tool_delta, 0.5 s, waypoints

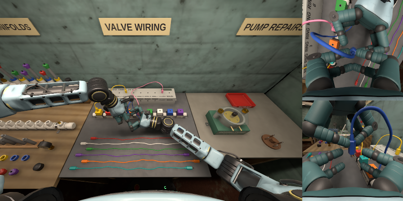R -131 468 300, -97 -6 23, 24 -5 97, 35, tips 19 -26 110, 19 25 109, -19 25 110, -19 -25 110. L -132 454 292, 24 96 14, 27 7 -96, 6, tips 19 11 107, 19 -10 108, -19 -4 106, -19 5 106. Base. Head 0 49. Camera 590, 0 75 66, 100 0 0

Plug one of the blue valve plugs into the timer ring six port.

R543523415501490499501t500499500i500500500m500500500r500500500 L528492488504499485494t500485486i500523475m500520478r500480477
